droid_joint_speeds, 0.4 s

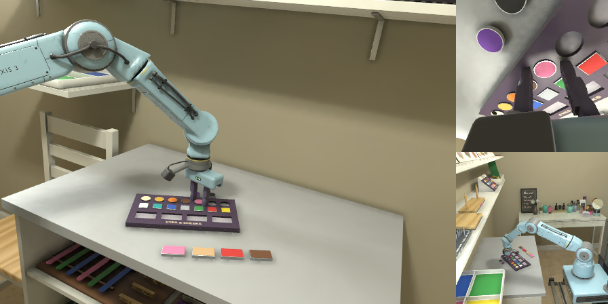R joints 24 64 -12 69 -1 57 -43, 617 -327 26, 0 0 -100, -19 -98 0, 32. Torso joints 530. Camera -145 -758 478, 86 39 -34, 45 -89 10

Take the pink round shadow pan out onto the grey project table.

[0.01, 0.00, 0.00, -0.01, 0.00, 0.01, -0.01, 1.00, 0.000]
